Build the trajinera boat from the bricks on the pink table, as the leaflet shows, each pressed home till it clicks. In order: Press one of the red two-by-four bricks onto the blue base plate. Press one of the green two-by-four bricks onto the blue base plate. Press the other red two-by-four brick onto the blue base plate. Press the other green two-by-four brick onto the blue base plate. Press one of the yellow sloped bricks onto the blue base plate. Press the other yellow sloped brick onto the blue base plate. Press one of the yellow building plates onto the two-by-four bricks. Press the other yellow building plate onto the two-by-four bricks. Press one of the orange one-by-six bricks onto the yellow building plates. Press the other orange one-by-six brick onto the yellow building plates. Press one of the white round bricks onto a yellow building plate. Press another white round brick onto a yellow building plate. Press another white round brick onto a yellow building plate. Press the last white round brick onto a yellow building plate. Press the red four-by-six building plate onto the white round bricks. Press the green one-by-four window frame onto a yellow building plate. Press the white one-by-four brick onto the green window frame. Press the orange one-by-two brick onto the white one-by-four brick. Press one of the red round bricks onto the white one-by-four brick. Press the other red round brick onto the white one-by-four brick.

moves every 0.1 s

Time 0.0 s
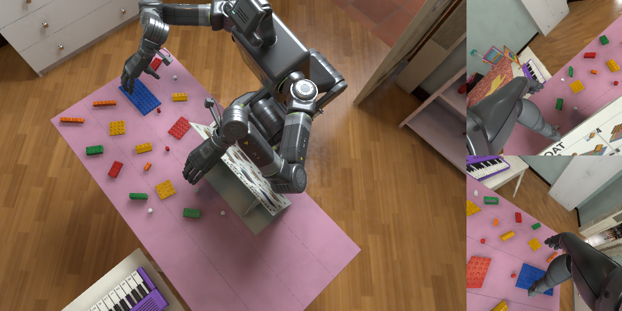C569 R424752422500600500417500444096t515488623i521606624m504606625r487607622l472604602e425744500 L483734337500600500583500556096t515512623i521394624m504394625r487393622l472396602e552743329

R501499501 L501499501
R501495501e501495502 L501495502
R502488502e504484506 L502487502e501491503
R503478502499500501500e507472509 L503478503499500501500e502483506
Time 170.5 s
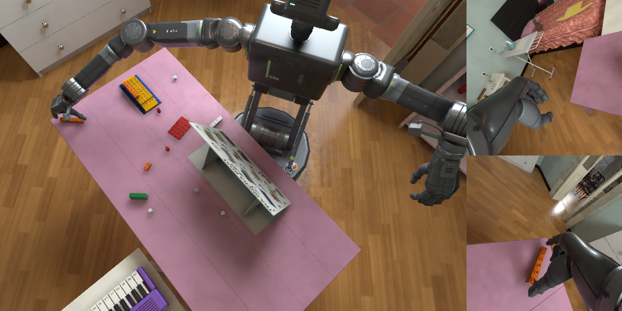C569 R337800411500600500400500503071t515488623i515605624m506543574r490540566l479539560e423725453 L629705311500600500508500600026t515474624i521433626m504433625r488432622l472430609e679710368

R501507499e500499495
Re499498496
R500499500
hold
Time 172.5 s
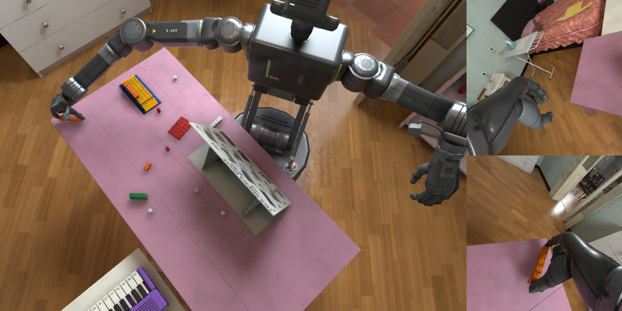C569 R337797411500600500400500503062t515493625i516598626m506543568r490540561l479540555e422722453 L629705311500600500508500600026t515474624i521433626m504433625r488432622l472430609e679710367

R501481500
R501493500m500500497r500501497l500501498
hold
hold
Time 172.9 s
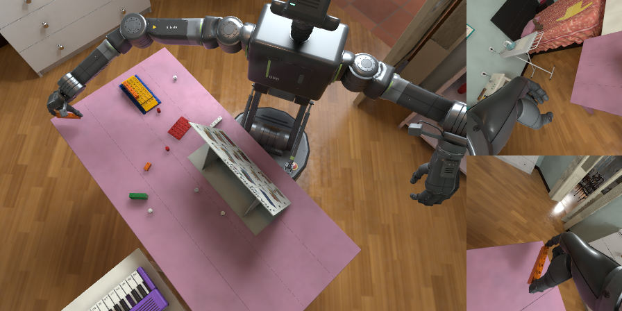C569 R337792411500600500400500503062t515493625i516598626m506543565r490541557l479541552e423721455 L629705311500600500508500600026t515474624i521433626m504433625r488432622l472430609e679710368

R502492501500501500500m500501498r499501499l500501498
R505483504500502500500
R515475512500506500500
R527474520500510500500m500501499r500502499
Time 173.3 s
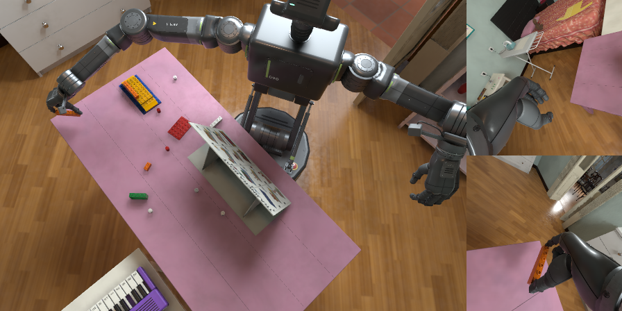C569 R339787412500600500400500507063t515493625i516598626m506544563r490542556l478542551e423718460 L629705311500600500508500600026t515474624i521433626m504433625r488432622l472430609e679710367

R538478528500514500500
R544485532500516499500
R547492533500517499500
R548496532500517499500
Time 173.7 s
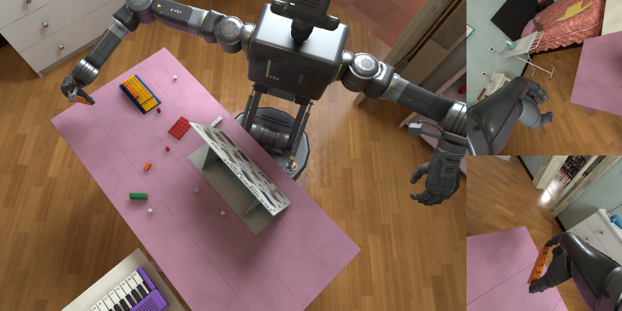C569 R355780424499600499404500527063t515493625i516598626m506545562r490543556l478542551e428711477 L630705312500600500508500600026t515474624i521433626m504433625r488432622l472430609e679710367

R548498531501517499500e517490534
R549499531500517499500
R550500529500517499500
R550501528500517498500
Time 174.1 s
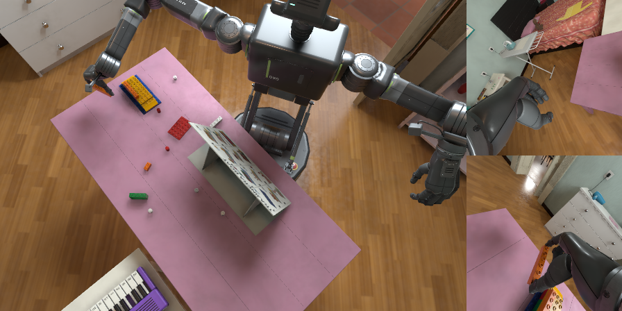C569 R374780437499600499412499548063t515493625i516598626m506545562r490543556l478542551e435707490 L630705312500600500508500600026t515474624i521433626m504433625r488432622l472430609e679711367

R551501527501517498500
R551500526501516498500
R551501524500516499500
R547503522500515499500
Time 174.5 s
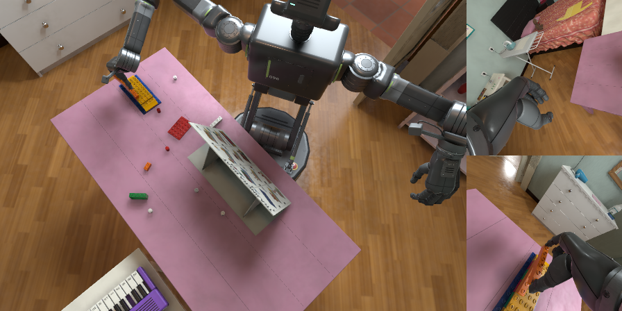C569 R394780447499600499425500566063t515493625i516598626m506545562r490543556l478542551e441703498 L630705312500600500508500600026t515474624i521433626m504433625r488432622l472430609e679711367

R538507517500512499500e510498510
R528512512501508498500e505501506
R515513506501505499500
R506512502
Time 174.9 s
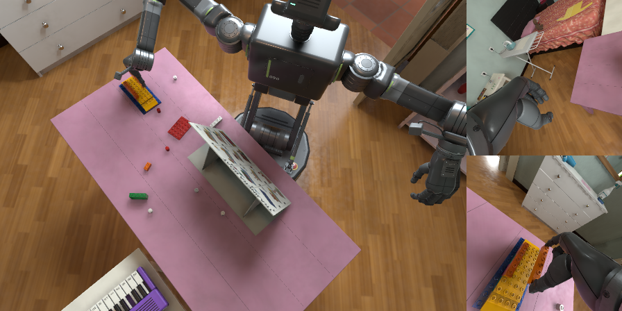C569 R406784453500600499434500575063t515493625i516598626m506545562r490543556l478542551e444702501 L630705312500600500508500600026t515474624i521433626m504433625r488432622l472430609e679711367

R501508499500500499500t503537502
R500504499
hold
hold
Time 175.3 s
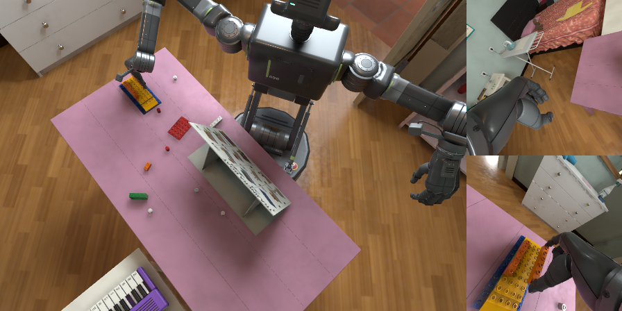C569 R406786453501600499434501575063t516493625i516598626m506545562r490543556l478542551e443702500 L630705312500600500508500600026t515474624i521433626m504433625r488432622l472430609e679711367

hold
R500502499
R500506499t500536502
R500509499
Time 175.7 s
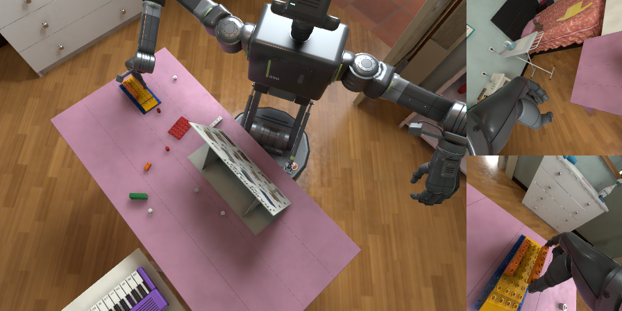C569 R406788453501600499434501575063t516493625i516598626m506545562r490543556l478542551e443703500 L630705312500600500508500600026t515474624i521433626m504433625r488432622l472430609e679711367

R499511499
R499510499
R500509499
R500506499
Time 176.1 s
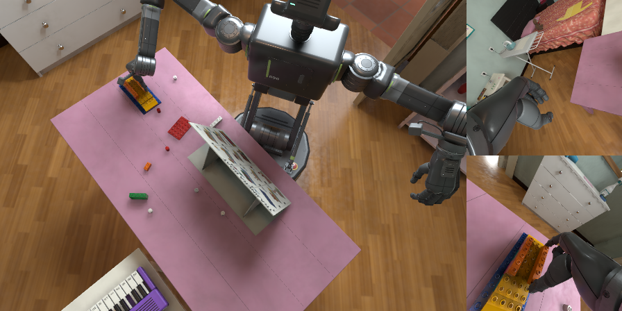C569 R406792453501600499434501575063t515493625i516598626m506545562r490543556l478542551e441703498 L630705312500600500508500600026t515474624i521433626m504433625r488432622l472430609e679711367

R500504499
R500502499
R500502499
hold
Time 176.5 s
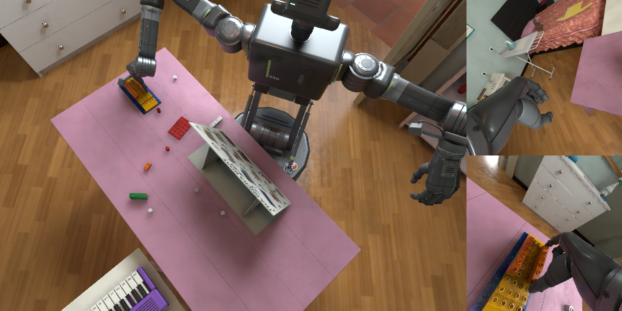C569 R406793452500600499434501575063t515493625i516598626m506545562r490543556l478542551e441703498 L630705312500600500508500600026t515474624i521433626m504433625r488432622l472430609e679710367

hold
hold
R500502500
R500503500500499500500
R500505500
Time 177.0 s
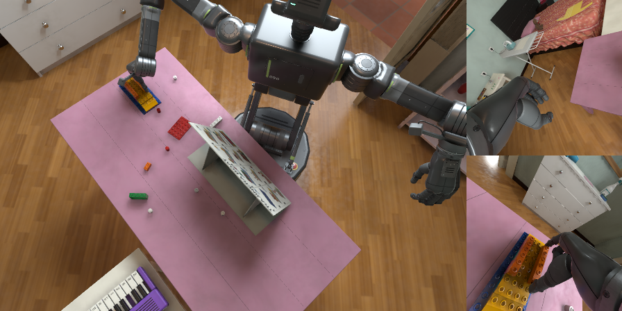C569 R406793453500600499434501575063t515493624i516597626m506545562r490543556l478542551e441703498 L630705312500600500508500600026t515474624i521433626m504433625r488432622l472430609e679711367

R500507500
R500510500
R499512500
R499511500500500499500
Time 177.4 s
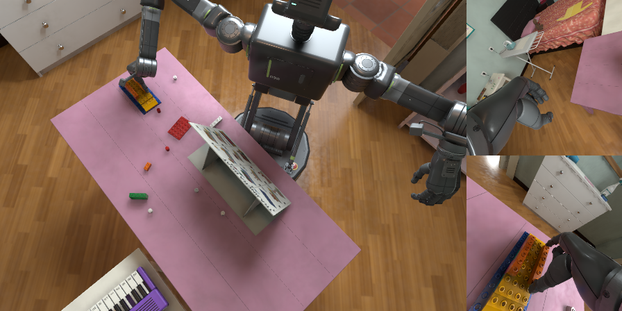C569 R406794453500600499434500575064t515492624i515597626m506545562r490543556l478542551e440703497 L630706312499600500508500600026t515474624i521433626m504433625r488432622l472430609e679710367

R499510500499500498500
R499510501497500497500
R499509501498500497500
R500508500
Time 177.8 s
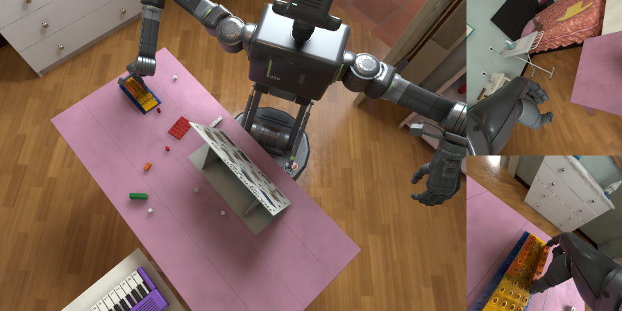C569 R405794453501600496434504575064t514492624i515597626m506545562r490543556l478542551e441703498 L630706311499600500508500600026t515474624i521433626m504433625r488432622l472430609e679711367

R500504499501500500500
R501501499502500501500
R501501499502500501500
R501501499
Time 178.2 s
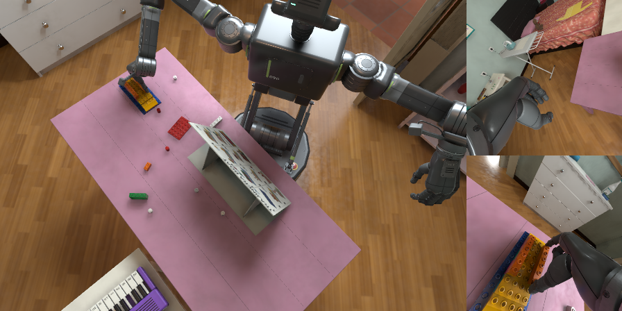C569 R406794453500600498434502575064t514492624i515597626m506545562r490543556l478542551e441703497 L630705312500600500508500600026t515474624i521433626m504433625r488432622l472430609e679711367

hold
hold
R500500499t500519503i500482502
Rt499500500i499500500
Rt500499500i500501500
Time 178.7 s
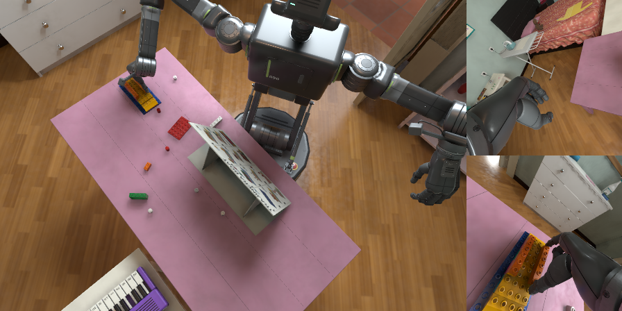C569 R406794453501600498434502575066t514490624i515599625m506545562r490543556l478542551e441703497 L630705312500600500508500600026t515474624i521433626m504433625r488432622l472430609e679711367

Rt500499500i500501500
Rt500499500i500501500
Rt500498500i500501500
R500499499i501505499m500499504r500498504l500499503
Rt501499500i500505499m500498507
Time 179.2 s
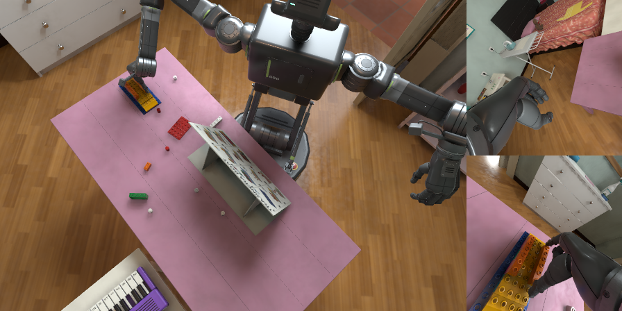C569 R406794453500600499434501575071t514488623i516603625m506544565r490542558l478541552e440703497 L630705312500600500508500600026t515474624i521433626m504433625r488432622l472430609e679711367

Rm500499508r500498507l501498506
Rm500500506r500500504l500499503
R500497499m500500505r500500504
R500490499l500500502
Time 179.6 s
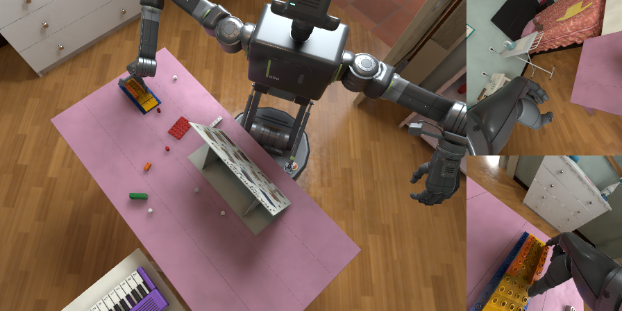C569 R406793453500600499434501575071t515488623i515604624m506543573r490541563l478540556e440703497 L630705312500600500508500600026t515474624i521433626m504433625r488432622l472430609e679711367

R498483496501497500500r500500502
R491478483501489500500r500500502e502501503
R484480470500481500500l501500501
R480487459500475500500r500499501l501500501
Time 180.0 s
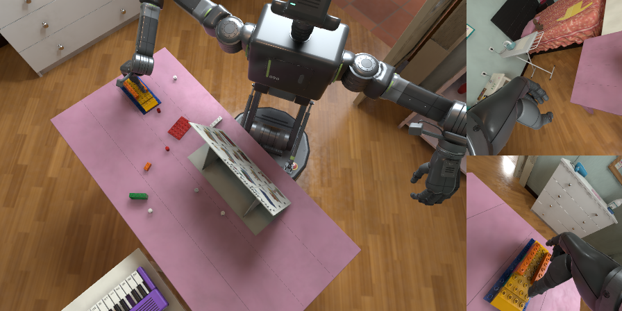C569 R402786445501600499422501562071t515488623i515604624m506543574r490541566l479540558e441703498 L630705312500600500508500600026t515474624i521433626m504433625r488432622l472430609e679711367

R480494453500472500500
R483499450500471500500l500499501
R486499448500471500500
R490499448500471501500
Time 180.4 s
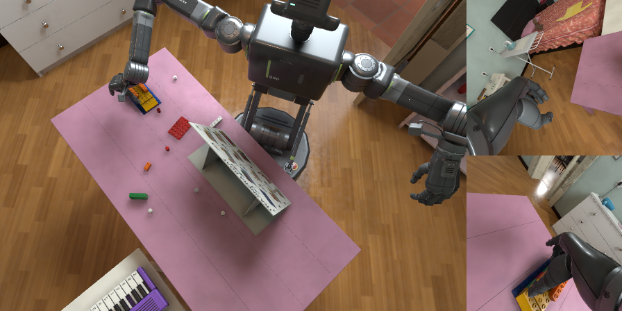C569 R395785425501600500404501527071t515488623i515604624m506543574r490540566l479539559e435705491 L630705312500600500508500600026t515474624i521433626m504433625r488432622l472430609e679711367

R493500447500470501500
R496500447499471501500
R500499446499471500500
R504499446500471500500
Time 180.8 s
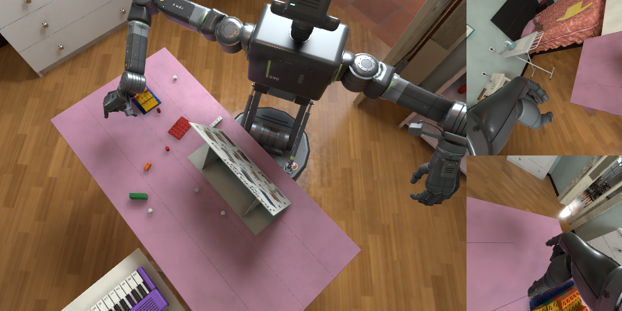C569 R394785404501600500401501487071t515488623i515604624m506543574r490540566l478539559e430709482 L630705311500600500508500600026t515474624i521433626m504433625r488432622l472430609e679711367

R507499447500471500500
R511500448499471500500
R513499450499471500500
R517499451499471501500
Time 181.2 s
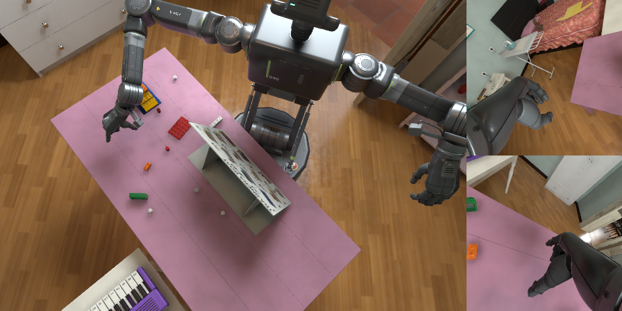C569 R398785383501600501414501449071t515488623i515604624m506543574r490540566l478539559e426713473 L630705311500600500508500600026t515474624i521433626m504433625r488432622l472430609e679711367

R520499452499471501500
R523500454500471500500
R524499456500471500500
R527499458499471500500
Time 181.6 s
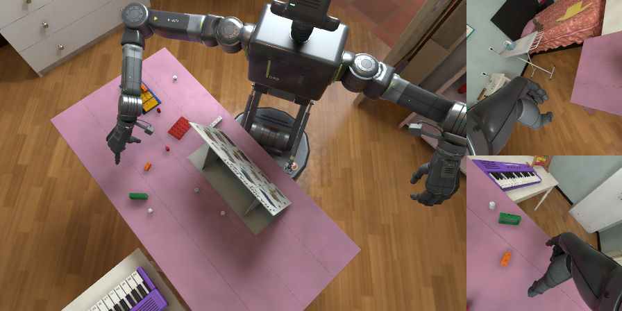C569 R407785365500600501441501419071t515488623i515604624m506543574r490540566l478539559e423717463 L630705311500600500508500600026t515474624i521433626m504433625r488432622l472430609e679711367

R530499460499471500500e496507475
R532499462499470500500e497505473
R533498465499471500500e498505472
R534499468500471500500e499506472
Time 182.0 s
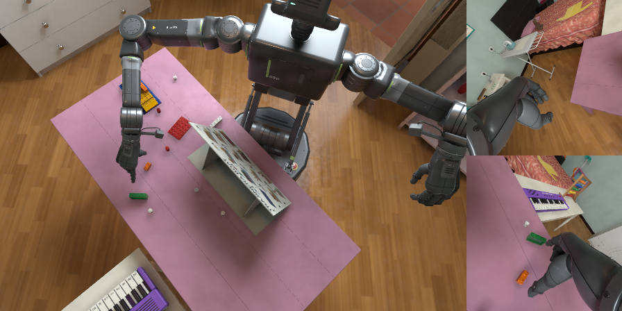C569 R420785350500600500478500402071t515488623i515604624m506543574r490540566l478539559e422720452 L630705311500600500508500600026t515474624i521433626m504433625r488432622l472430609e679710368

R535500470500471500500e499505472
R536499473499470500500
R537499476499471500500
R537498479500471500500
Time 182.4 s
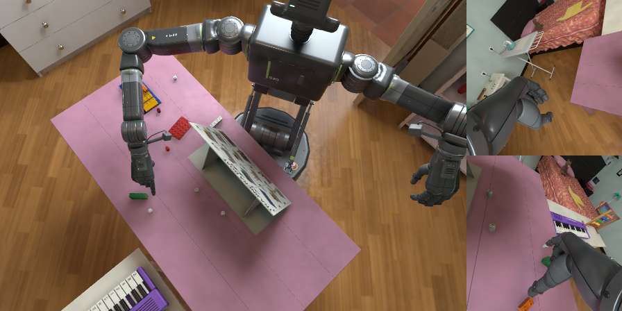C569 R435785339500600500518500402071t515488623i515604624m506543574r490540566l478539559e422722441 L630705311500600500508500600026t515474624i521433626m504433625r488432622l472430609e679711367

R538500482500471500500
R537499484499471500500
R537500487499471500500
R536499489500471500500
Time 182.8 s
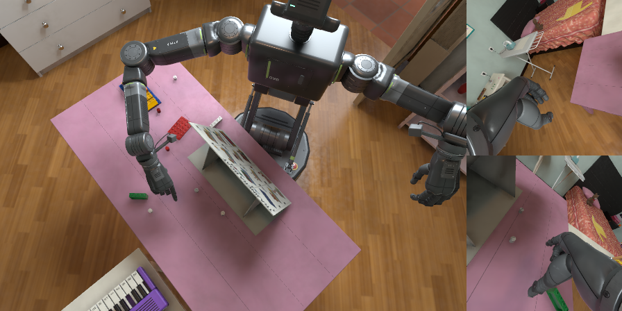C569 R450785333500600499556500417071t515488623i515604624m506543574r490540566l478539559e424726429 L630706311500600500508500600026t515474624i521433626m504433625r488432622l472430609e679711367

R535499491500471500500
R532499493500472500500
R530501495500474500500e510504474
R525502497500478500500
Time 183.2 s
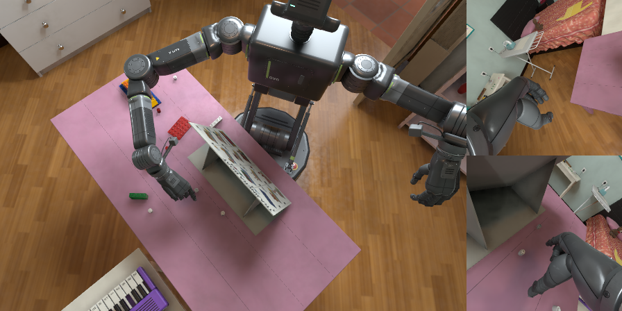C569 R463786330500600500582500443071t515488623i515604624m506543574r490540566l478539559e428729418 L630706311500600500508500600026t515474624i521433626m504433625r488432622l472430609e679711367

R519503498500483500500
R512505500500488499500
R507506500500493499500
R502504501500497500500
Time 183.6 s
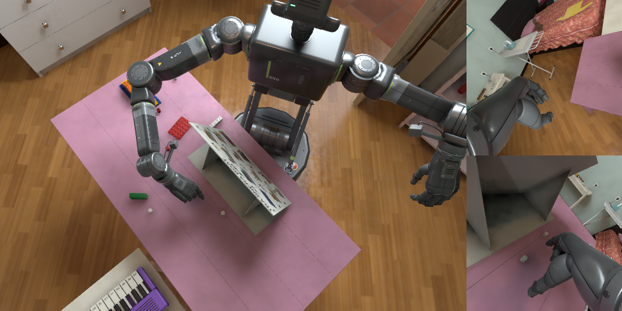C569 R467788330501600500590499456071t515488623i515604624m506543574r490540566l478539559e431730413 L630706311500600500508500600026t515474624i521433626m504433625r488432622l472430609e679711367

R502502502
R506504507
R511507511
R512507512
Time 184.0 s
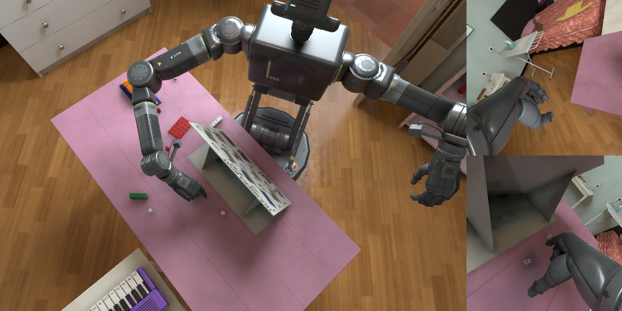C569 R470790332500600500590500456071t515488623i515604624m506543574r490540566l478539559e430731414 L630706311500600500508500600026t515474624i521433626m504433625r488432622l472430609e679711367

R510506510
R507504508
R504502505
R502500503
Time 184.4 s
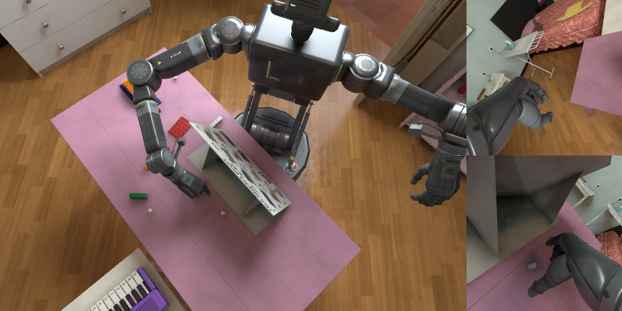C569 R473792334500600500590500456071t515488623i515604624m506543574r490540566l478539559e430732416 L630706311500600500508500600026t515474624i521433626m504433625r488432622l472430609e679711367

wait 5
R499499501
hold
hold
R499505502t500501500i500499500
R498511502t500506501i500493501
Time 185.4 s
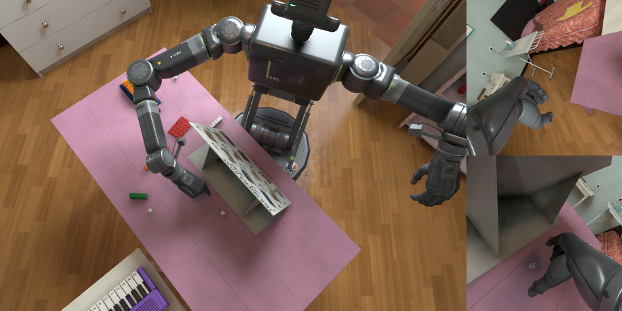C569 R473793335500600500590500456070t515488623i515603625m506543574r490540566l478539559e430732416 L630706311500600500508500600026t515474624i521433626m504433625r488432622l472430609e679711367

R498517502t500511501i500489500
R498518501t500515501i500492500
R499517500t500513500i500495498
R500513500t500512500i500493499e502503498
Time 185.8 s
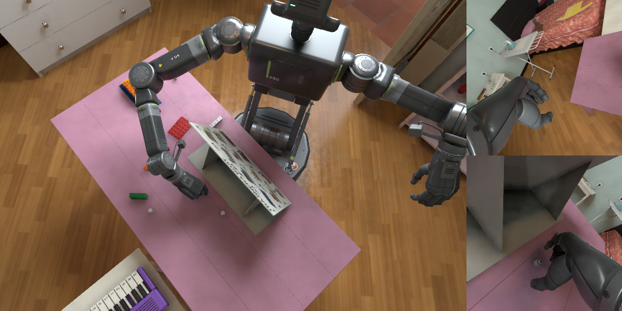C569 R472800335500600500590500456048t515503624i515590626m506543574r490540566l478539559e431736416 L630706311500600500508500600026t515474624i521433626m504433625r488432622l472430609e679711367

R500507501t500513500i500489500
R499503501t500513500i500487500
Rt500511500i500488500
Rt500501500i500496500
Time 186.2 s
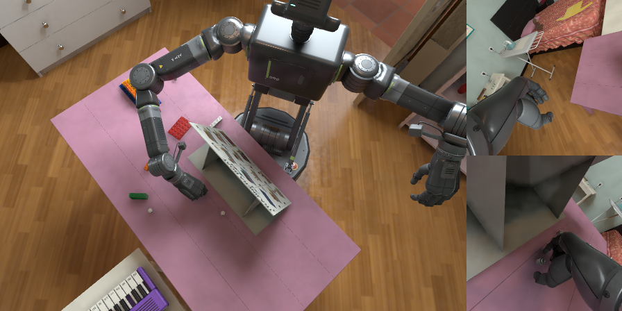C569 R472802335500600500590500456026t515518624i515576625m506543574r490540566l478539559e431736415 L630706311500600500508500600026t515474624i521433626m504433625r488432622l472430609e679711367

Rt500506499i500492499m500500499r500500499l500500499
Rt500499500i500498500m500500501r500501500l501500500
Rt500503500i500497500m500500501r500500501
Rt500504500i500496500m500500501r500500501
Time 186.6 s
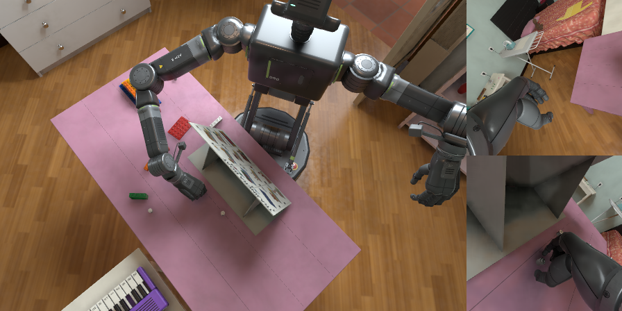C569 R472802335500600500590500456022t515520624i515572625m506543574r490540566l479539559e431736415 L630706311500600500508500600026t515474624i521433626m504433625r488432622l472430609e679711367

Rt501516497i502484497m500500497r500500497l500501498
Rt500502500i500498500m500501500r500500499l500501500
R500499501t499502501i499498501m500500501l500500501
Rt499499502i499501502r500500502
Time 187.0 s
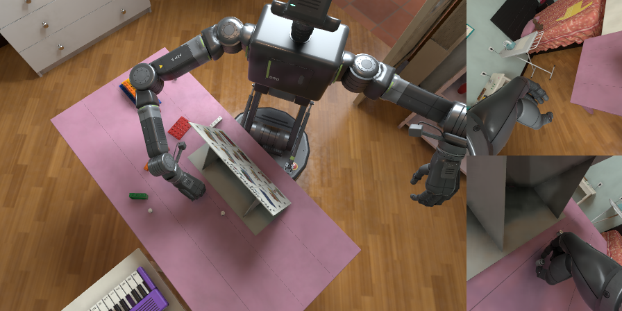C569 R472802335500600500590500456012t515527624i516565625m506544574r490540565l479539559e431736415 L630706311500600500508500600026t515474624i521433626m504433625r488432622l472430609e679711367

Rt500503500i500497500r500500501
Rt500505500i500494500
Rt500506500i500494500
Ri500495500
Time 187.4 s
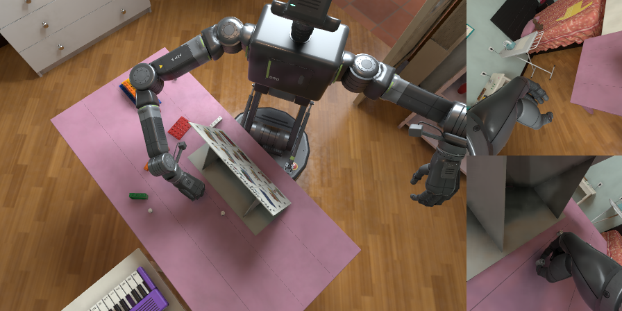C569 R472802335500600500590500456005t515532625i515560626m506543575r490540566l479539560e431736415 L630706311500600500508500600026t515474624i521433626m504433625r488432622l472430609e679711367

Rt500503499i501495499
Rt500506497i501492497m500500497r500500497l500500498
hold
R500497501t501509498i501492498m500500497r500500497l501500497
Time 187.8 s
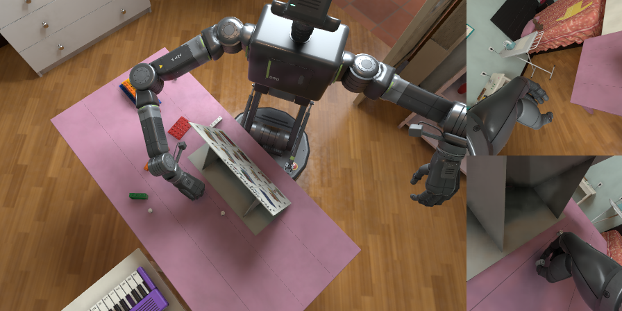C569 R472802335500600500590500456004t515532624i516558625m507543572r490540564l479539558e431736415 L630706311500600500508500600026t515474624i521433626m504433625r488432622l472430609e679711367

R500492501m500500497r500500497
R500484501t501508499m500500497r500500497l501501497
R499475500m500500497r500500497
R500471500
